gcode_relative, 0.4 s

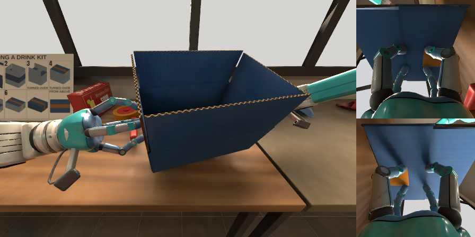R 400 -290 144, -3 100 -1, 42 2 91, 53, tips 0 -34 123, 34 0 123, 0 33 123, -34 0 123. L 397 2 144, 4 -100 1, -42 -3 -91, 54, tips 0 34 123, 33 0 123, 0 -33 123, -34 0 123. Base. Head -16 30. Camera 164 -25 281, 83 -24 -50, -27 -96 0

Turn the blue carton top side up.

T1 G91 G1 X-1.3 Y0.9 Z-20.5 A0.0 B13.1 C-0.2 S56.1
T1 M100 (index) 0.9 0.0 0.9
T1 M100 (middle) 0.0 1.5 0.9
T2 G91 G1 X-0.1 Y1.1 Z-19.8 A-0.3 B12.8 C0.2 S55.5
